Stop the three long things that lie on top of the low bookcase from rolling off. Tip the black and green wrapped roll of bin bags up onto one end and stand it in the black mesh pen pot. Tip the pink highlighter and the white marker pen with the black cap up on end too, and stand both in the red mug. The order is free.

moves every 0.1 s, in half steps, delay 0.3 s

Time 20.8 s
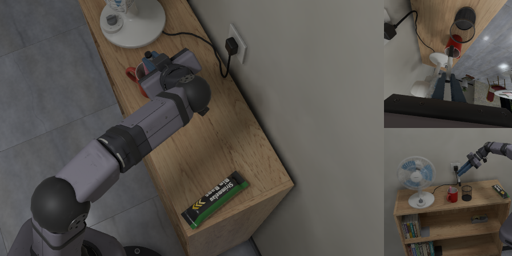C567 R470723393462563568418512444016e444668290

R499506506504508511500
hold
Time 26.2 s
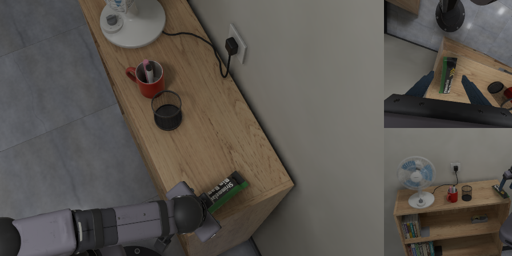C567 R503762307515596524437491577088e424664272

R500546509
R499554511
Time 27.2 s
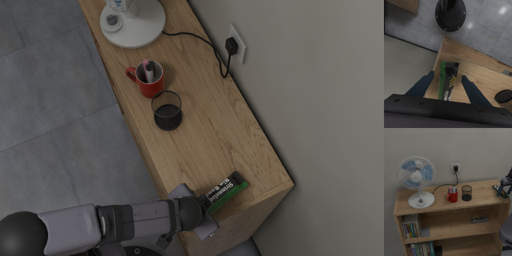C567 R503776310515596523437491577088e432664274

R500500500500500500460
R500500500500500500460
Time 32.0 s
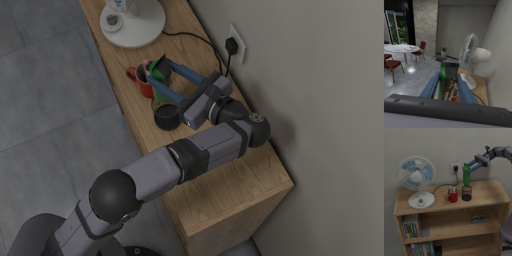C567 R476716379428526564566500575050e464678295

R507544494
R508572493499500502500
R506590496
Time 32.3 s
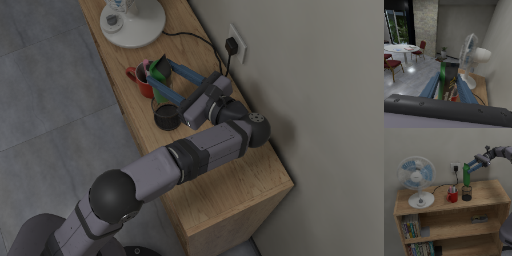C567 R476716379428527564566500575050e464678295

R503590499
R500578500
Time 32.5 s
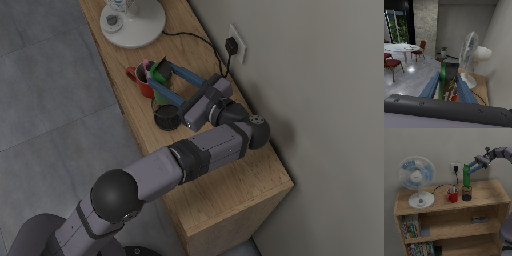C567 R477721379428527564566499575050e466679296

R500558500
R500538500
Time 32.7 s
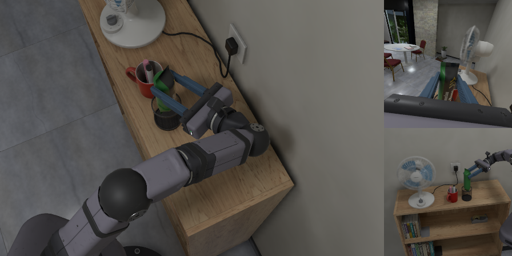C567 R477730378428526564566500575050e468682297

R498520499
R498508499
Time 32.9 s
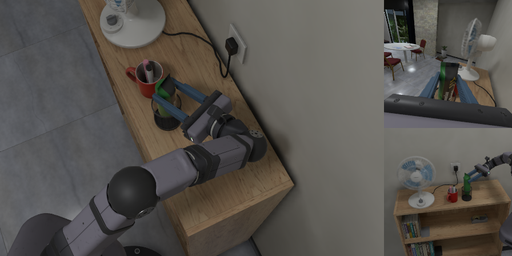C567 R478741378428526564566500575050e472686299

R498502499500500500532
hold
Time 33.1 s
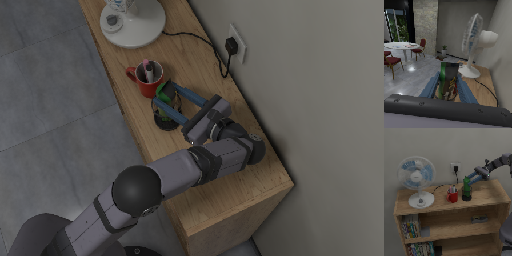C567 R478744378428526564566500575050e473686299

hold
hold
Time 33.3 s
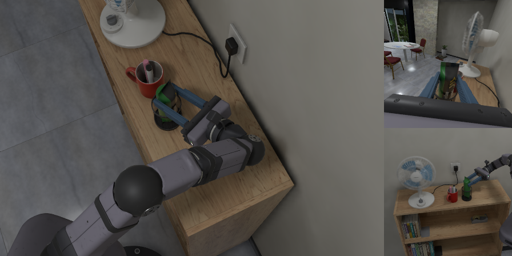C567 R477745378428526564566500575050e473687300

hold
hold
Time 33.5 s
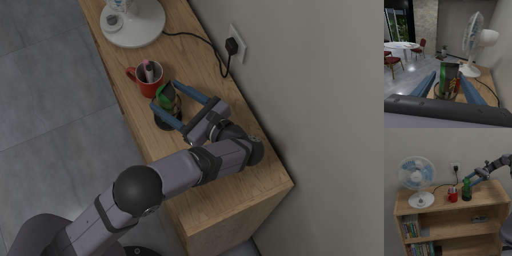C567 R477745378428526564566500575082e473687300

hold
hold
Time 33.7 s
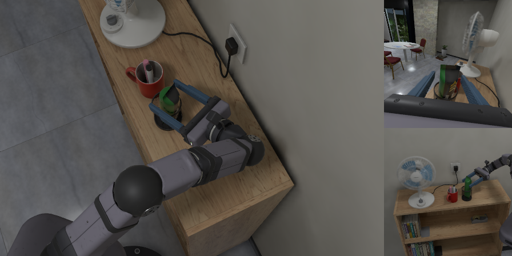C567 R477745378428526564566500575082e473687300

hold
R504480495
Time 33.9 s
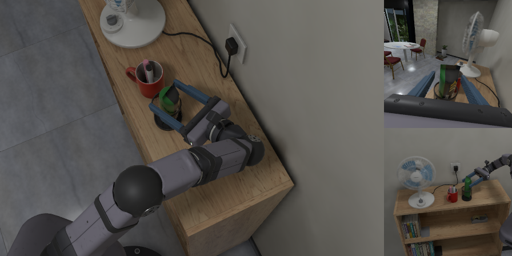C567 R477745378428526564566500575082e473687300

R510458489
R516438485
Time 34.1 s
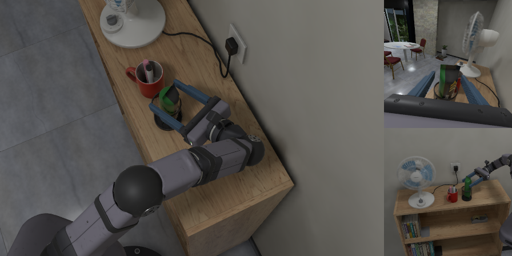C567 R477745378428526564566500575082e473687300

R519426483500500500523
R525418481
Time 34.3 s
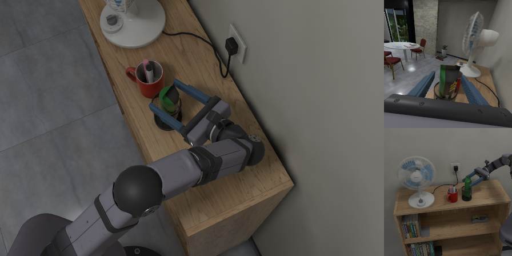C567 R478744378428526564566500575082e472686299

R525416481500500500540
R521422483502500501523
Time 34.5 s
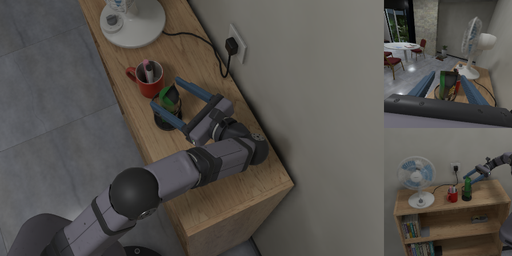C567 R479737376428527564566500575082e471684297

R515434487
R511454492
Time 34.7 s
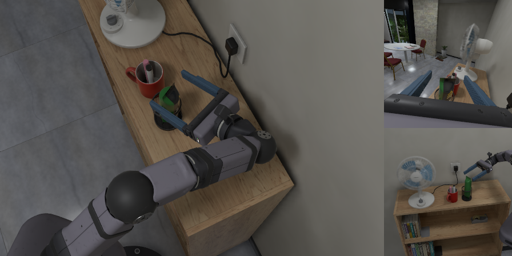C567 R482728374428527564566500575105e470683295

R507472494500500500500
R502486496
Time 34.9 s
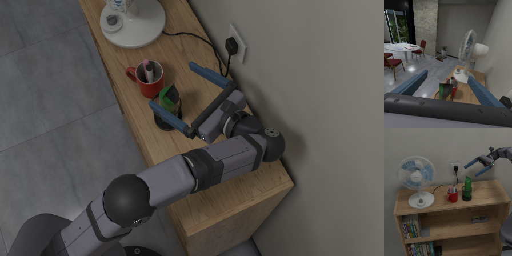C567 R484719372428527564566500575128e470681294

hold
R500500500
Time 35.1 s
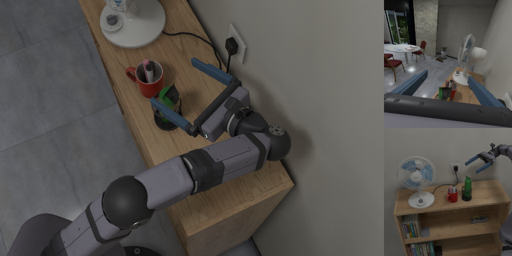C567 R485714371428527564566500575128e469681293

hold
hold
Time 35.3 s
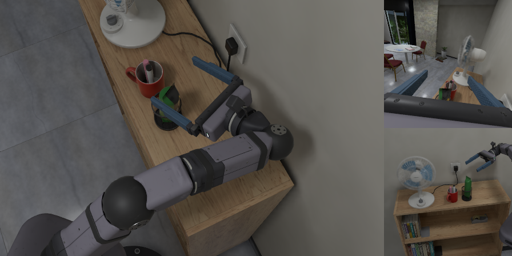C567 R486712371428527564566500575128e469681293

hold
hold
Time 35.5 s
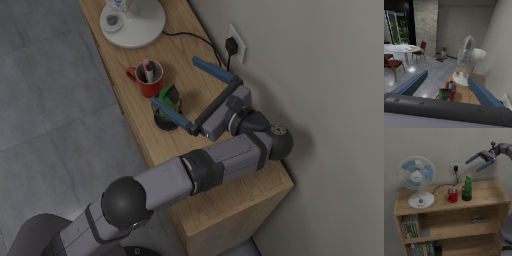C567 R486712371428527564566500575128e469681293

hold
hold
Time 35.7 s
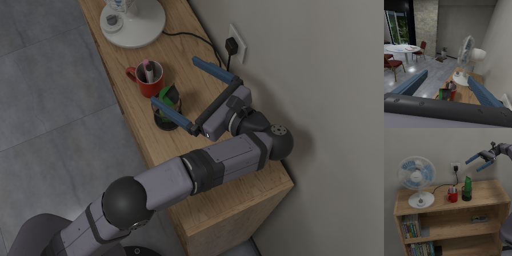C567 R486712371428527564566500575128e469681293

hold
hold
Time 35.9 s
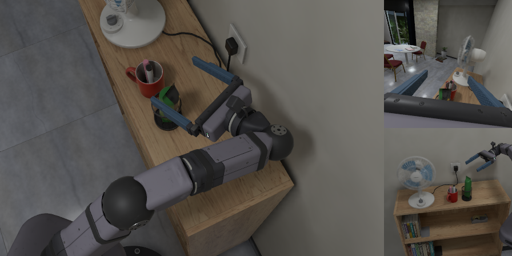C567 R486712371428527564566500575128e469681293

hold
hold
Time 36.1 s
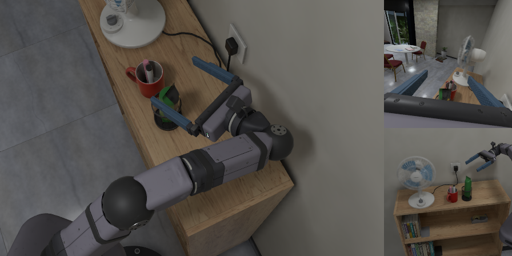C567 R486712371428527564566500575128e469681293

done
